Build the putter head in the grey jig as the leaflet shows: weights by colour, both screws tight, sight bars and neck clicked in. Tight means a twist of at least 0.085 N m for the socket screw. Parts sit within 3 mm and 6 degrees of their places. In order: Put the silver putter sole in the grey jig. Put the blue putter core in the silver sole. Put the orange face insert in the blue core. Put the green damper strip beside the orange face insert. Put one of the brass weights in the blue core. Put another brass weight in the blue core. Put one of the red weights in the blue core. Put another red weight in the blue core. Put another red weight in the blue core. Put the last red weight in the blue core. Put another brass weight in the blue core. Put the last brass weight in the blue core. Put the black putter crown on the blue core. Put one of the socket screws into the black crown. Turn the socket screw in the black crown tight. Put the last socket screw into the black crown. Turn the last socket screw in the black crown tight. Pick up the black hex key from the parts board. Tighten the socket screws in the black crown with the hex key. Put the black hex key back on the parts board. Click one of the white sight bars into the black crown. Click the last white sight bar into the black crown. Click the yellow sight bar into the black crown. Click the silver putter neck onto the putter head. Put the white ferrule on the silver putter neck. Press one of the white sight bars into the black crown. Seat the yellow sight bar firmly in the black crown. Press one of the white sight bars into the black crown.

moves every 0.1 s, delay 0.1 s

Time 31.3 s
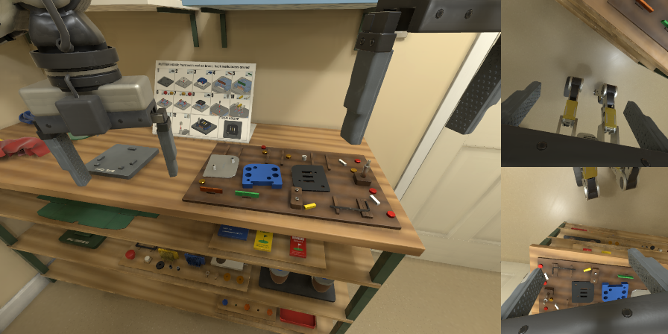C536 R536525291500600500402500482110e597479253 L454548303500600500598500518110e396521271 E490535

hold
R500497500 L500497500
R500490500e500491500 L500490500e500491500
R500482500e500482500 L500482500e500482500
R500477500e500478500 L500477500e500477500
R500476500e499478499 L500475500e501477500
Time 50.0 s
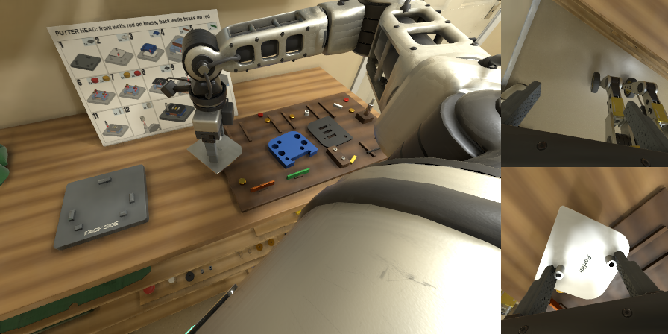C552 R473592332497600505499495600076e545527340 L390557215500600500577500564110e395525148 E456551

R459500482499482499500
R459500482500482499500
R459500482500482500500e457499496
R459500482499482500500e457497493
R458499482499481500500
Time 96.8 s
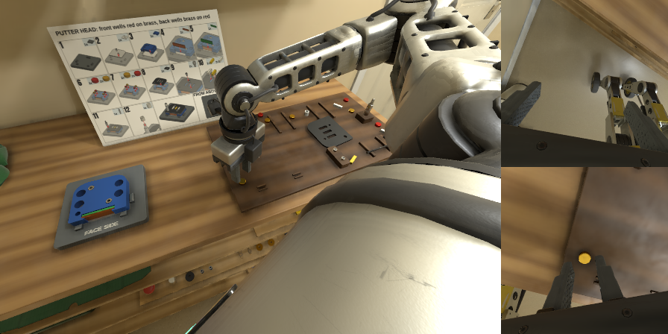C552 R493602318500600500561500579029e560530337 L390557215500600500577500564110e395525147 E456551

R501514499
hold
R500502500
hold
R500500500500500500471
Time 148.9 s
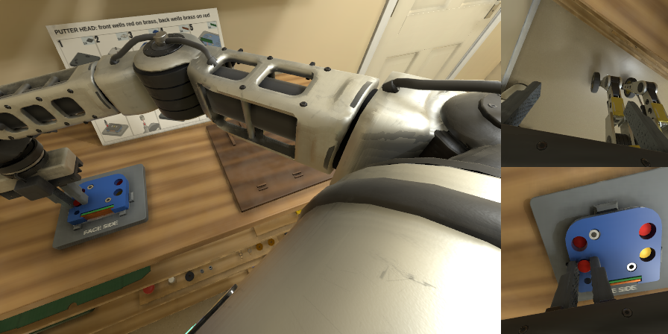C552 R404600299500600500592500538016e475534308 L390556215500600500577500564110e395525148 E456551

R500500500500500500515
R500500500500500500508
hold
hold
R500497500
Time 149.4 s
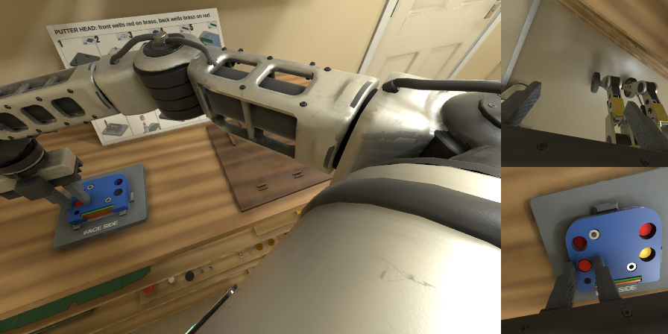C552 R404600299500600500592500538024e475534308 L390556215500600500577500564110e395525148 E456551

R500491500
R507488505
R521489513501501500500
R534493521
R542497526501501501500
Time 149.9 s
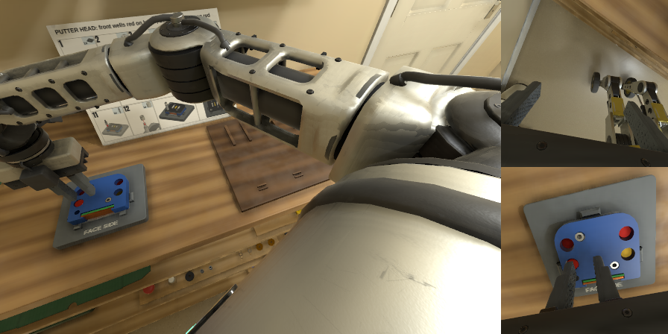C552 R410595303500600501593500538024e479531314 L390556215500600500577500564110e395525148 E456551

R546500528502502501500
R548500529
R548500529501501500500
R547500529501501500500
R547500529502501499504
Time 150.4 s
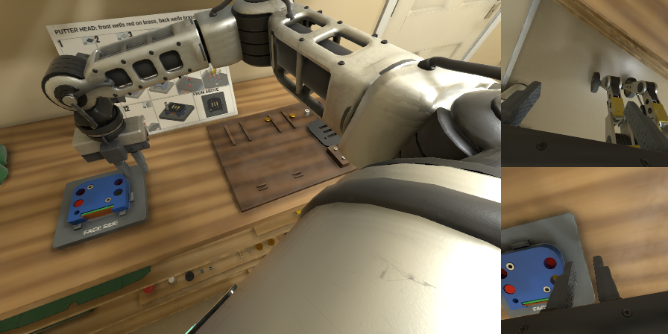C552 R438595320497600504594501535024e508527335 L390556215500600500577500564110e395525148 E456551

R547500529502501499500
R547500529502502500497e548495511
R548500528e550494507
R548501528501501500500 Le500500500
R546500529501501500500
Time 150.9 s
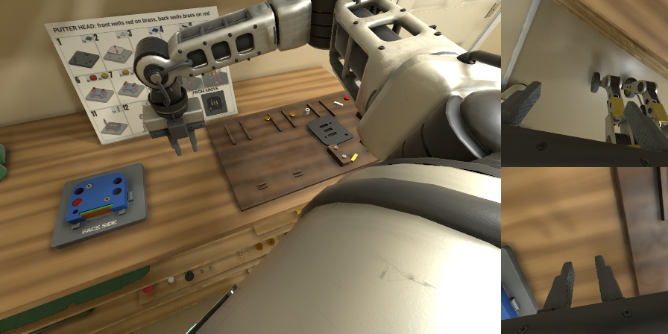C552 R464594336497600507594500533028e535524340 L390555215500600500577500564110e395525148 E456551

R546500529502501500503
R547502529502501500500
R546500529502502500500
R546500528502502500495
R547500529
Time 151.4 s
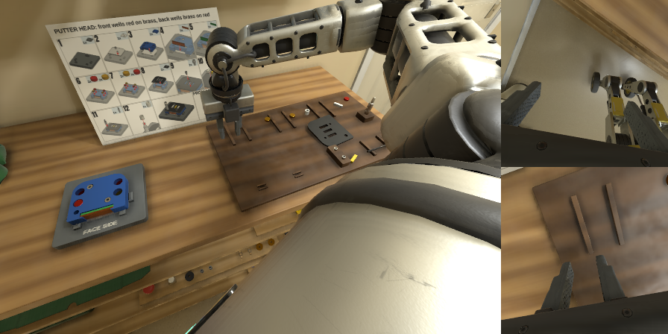C552 R489595352496599511595500530026e561526336 L390556215500600500577500564110e395525148 E456551

R547500529501501500500
R547500529502502500500
R547499529
R547499529502501500500
R547500529502501500500
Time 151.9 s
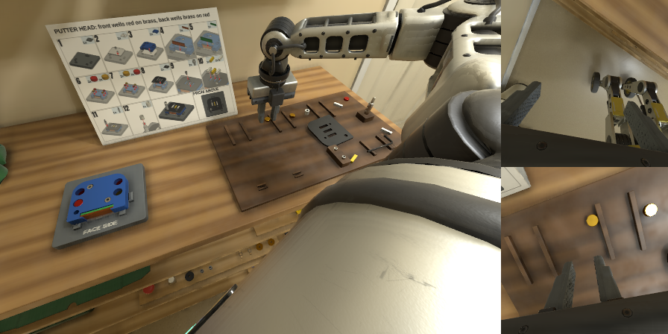C552 R512594366496599513596500528026e577529329 L390555215500600500577500564110e395525148 E456551

R546500528502501500500
R546500528502502501500
R547500528502502501505
R547499528502501500500
R547500528502501500500
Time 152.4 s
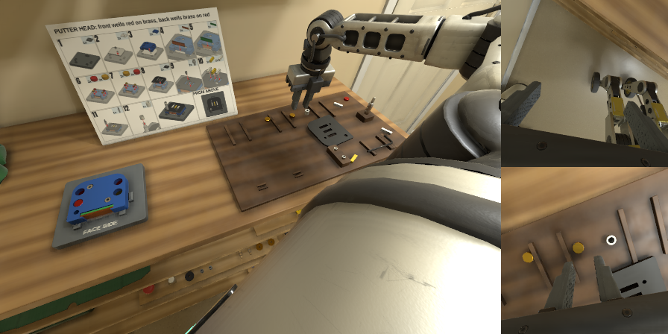C552 R538594382495598517597500526032e588530320 L390555215500600500577500564110e395525148 E456551

R547500528502502500497
R547500529502502500500
R547500529502501500500
R547500529502501500500
R547500529502501500500
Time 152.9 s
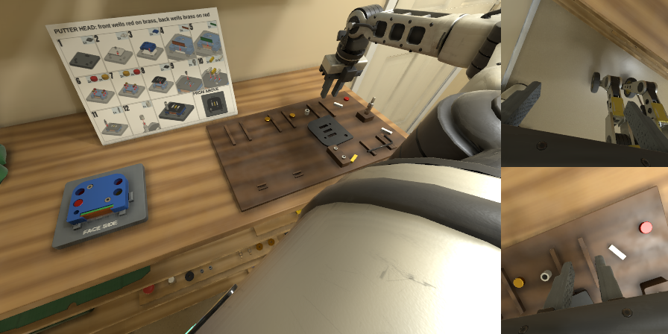C552 R566594399495598520597500523028e589530319 L390555215500600500577500564110e395525148 E456551

R544501527502501500500
R539503524502501500500
R528506517501501500500
R514510509501501500500e487500510 Le501500500
R505509503
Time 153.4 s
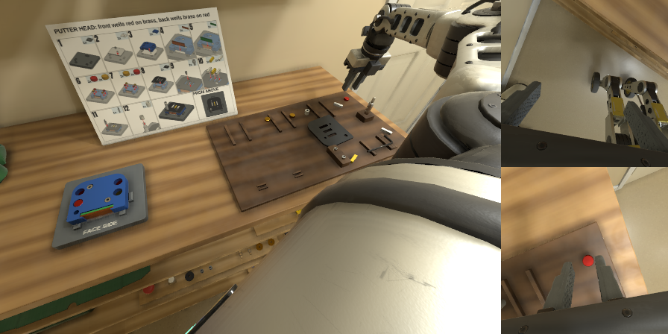C552 R584596409494597522598501522028e581531326 L390555215500600500577500564110e395525148 E456551

hold
R501501500
hold
hold
hold
R498508499499500500500
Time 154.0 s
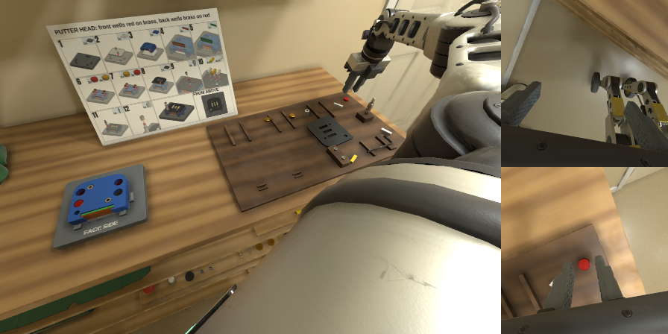C552 R584598410495597523598500521028e580531327 L390556215500600500577500564110e395525148 E456551

R496515498498500499500
R497516499
R499513499
R500507500
R500502500
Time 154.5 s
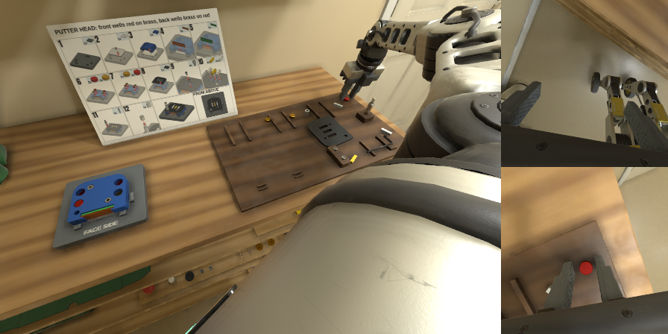C552 R583605409496598521598500521028e577533328 L390556215500600500577500564110e395525148 E456551

hold
R500500500500500500472
hold
hold
hold
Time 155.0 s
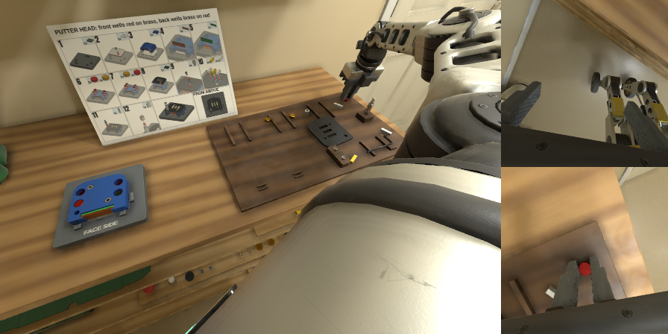C552 R583605409496598521598500521016e577533328 L390556215500600500577500564110e395525148 E456551

hold
R500495500
R500492500
R500494500
R500498500
hold
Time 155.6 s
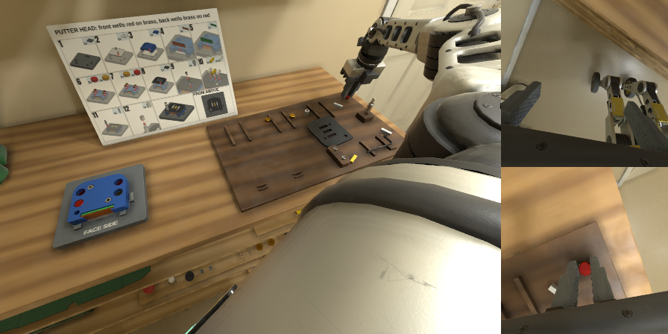C552 R583603409496598521598500521016e578533328 L390556215500600500577500564110e395525148 E456551

hold
R500494500
R498487499
R490480494
R481477487
R469484480
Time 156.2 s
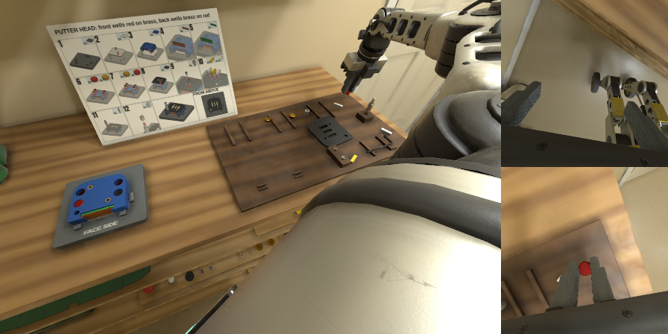C552 R579595407496598521598500521016e584530324 L390556215500600500577500564110e395525148 E456551

R460494474
R455498472
R453499471e509504490
R453500471e505504494
R453500471e501502498
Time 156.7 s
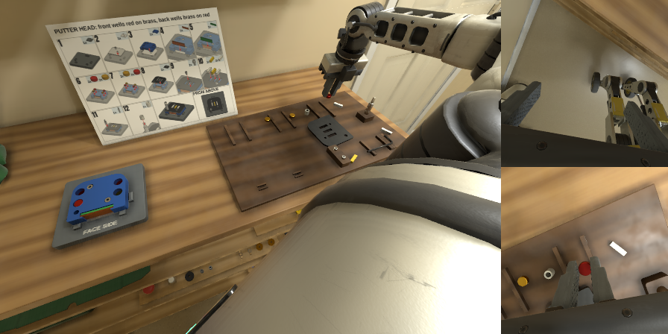C552 R555592392496598522598499521016e591531317 L390555215500600500577500564110e394525148 E456551

R453501471e498499501
R453501471e495499505
R454501471
R455501471
R454501471
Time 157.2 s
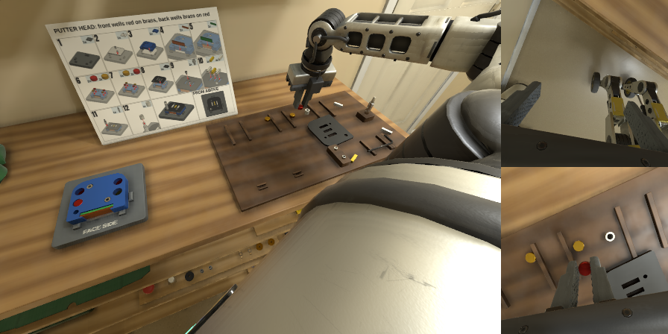C552 R530593376496598521598500521016e589530320 L390555215500600500577500564110e394525148 E456551

R454501471
R454500471e480495517
R454499471e475492519 Le502497499
R453500471e471491519
R453500472
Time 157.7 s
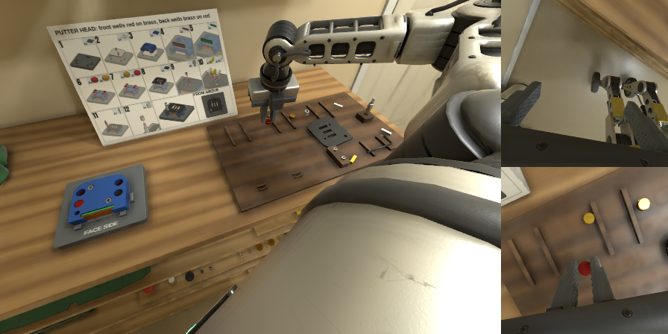C552 R507594361496598521598500521016e579529327 L390556215500600500577500564110e395525148 E456551

R454500472
R454500471
R454499471
R454499471
R454499471e450494510
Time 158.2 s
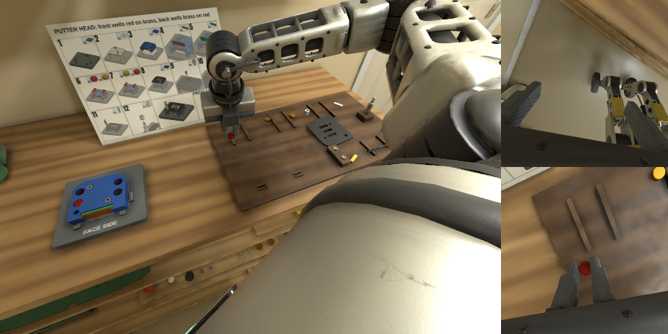C552 R482593346496598521598500521016e558526337 L390555215500600500577500564110e395525148 E456551

R455500471
R455500471
R454500471
R454500471
R455499471e450498491
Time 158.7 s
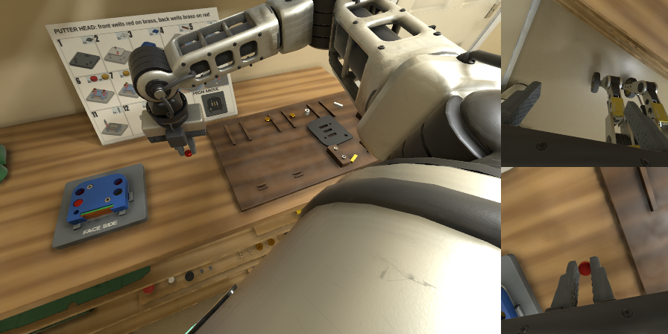C552 R457593330496598521598500521016e529524340 L390555215500600500577500564110e395525148 E456551

R455499471
R454499471
R455500471
R457501473
R464504478
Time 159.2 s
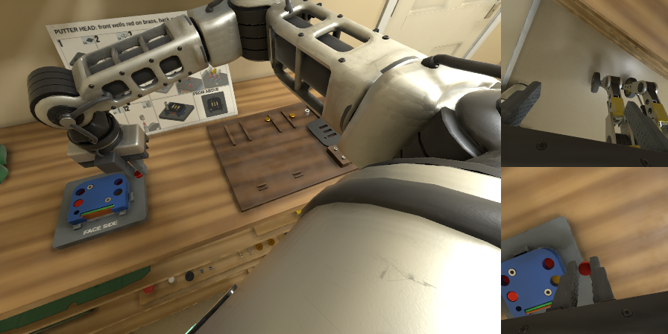C552 R433593314496598521598499521016e502525332 L390556215500600500577500564110e395525148 E456551

R473507483
R485510492
R495510498
R500507500
hold
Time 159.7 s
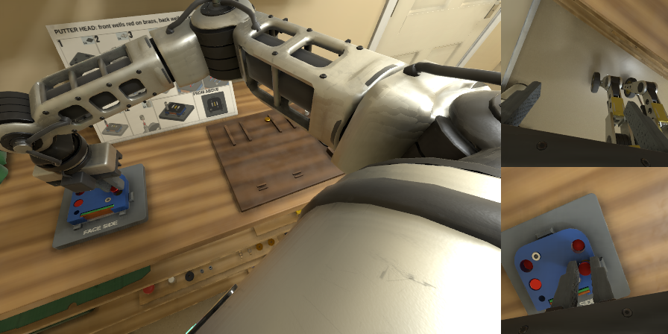C552 R423597308496598521598500521016e490529324 L390556215500600500577500564110e395525148 E456551

hold
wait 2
R500502500
R500504500
R500505500
R500504500
